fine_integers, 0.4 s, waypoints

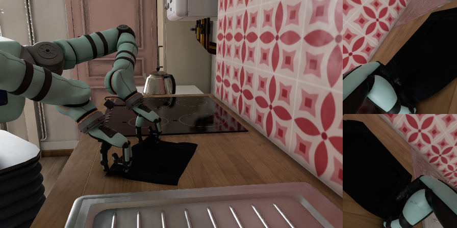R 462 178 13, 3 1 -100, 93 36 3, 28, tips 12 6 104, 13 56 105, 5 37 62. L 390 368 12, 3 1 -100, -94 -35 -3, 29, tips 12 -6 104, 12 -58 105, 5 -36 62. Camera 955 -233 323, -60 75 -27, 78 62 0
46172,17750,1251,17736,25715,402,2815,1202,579,10427,1281,5630,10529,530,3676,6221,39035,36782,1209,-25660,17738,-336,2890,1224,-584,10380,1240,-5838,10494,530,-3631,6213

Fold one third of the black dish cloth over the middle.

46907,18006,814,17722,25682,437,1043,1236,1225,10489,1340,4889,10543,528,3666,6194,39691,37123,794,-25668,17718,-317,943,1234,-1299,10479,1338,-4986,10559,525,-3650,6186
